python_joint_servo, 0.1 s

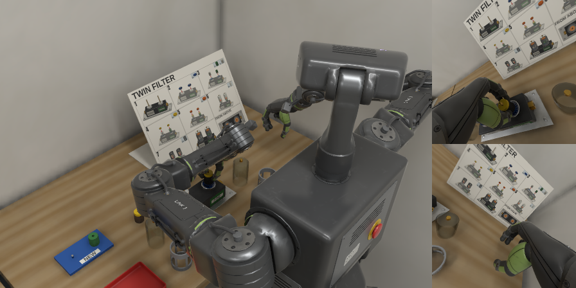R joints 109 91 -121 118 -119 48 -141, 426 -411 953, 0 1 -100, 100 -2 0, 42, tips 15 18 125, 23 75 125, 6 75 125, -10 40 66, -21 39 60. L joints 75 -7 -93 85 39 -95 101, 459 -132 921, 1 0 -100, -99 -17 -1, 21, tips 15 -29 124, 24 -64 125, 6 -65 125, -10 -40 61, -21 -40 55. Torso joints 455. Base. Camera -261 610 1862, 53 -57 -62, -73 -69 1
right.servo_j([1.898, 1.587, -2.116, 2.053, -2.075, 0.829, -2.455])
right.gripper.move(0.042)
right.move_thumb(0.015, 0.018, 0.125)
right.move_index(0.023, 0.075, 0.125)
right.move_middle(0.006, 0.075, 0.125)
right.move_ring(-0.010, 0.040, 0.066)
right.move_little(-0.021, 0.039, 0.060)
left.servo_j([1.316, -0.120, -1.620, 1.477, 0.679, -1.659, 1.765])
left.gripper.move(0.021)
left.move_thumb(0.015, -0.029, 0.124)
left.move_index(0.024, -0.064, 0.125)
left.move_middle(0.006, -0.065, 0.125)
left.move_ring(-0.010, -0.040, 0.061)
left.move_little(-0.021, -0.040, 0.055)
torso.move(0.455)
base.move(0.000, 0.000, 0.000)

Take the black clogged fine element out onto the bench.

right.gripper.move(0.043)
right.move_index(0.023, 0.076, 0.125)
left.gripper.move(0.006)
left.move_thumb(0.016, -0.040, 0.122)
left.move_index(0.023, -0.059, 0.124)
left.move_middle(0.006, -0.060, 0.124)
left.move_ring(-0.010, -0.040, 0.059)
left.move_little(-0.021, -0.040, 0.054)
